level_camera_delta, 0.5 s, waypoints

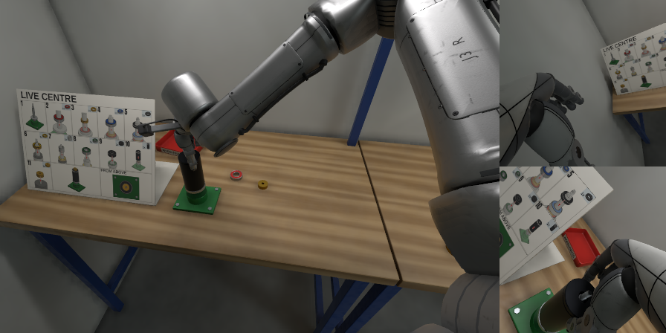R -154 394 478, 0 100 0, -35 0 94, 31, tips 13 18 134, 17 83 135, 7 47 79, -11 43 70. L -629 58 117, 0 100 0, 34 0 -94, 104, tips 9 10 133, 25 -112 135, 7 -113 135, -11 -113 131. Base. Head -20 41. Camera 558, 0 66 75, 100 0 0

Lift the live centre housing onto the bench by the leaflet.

R500492499500500500483t506553478i509444472m500500494r500500494 L500500500500500500500 B500500500
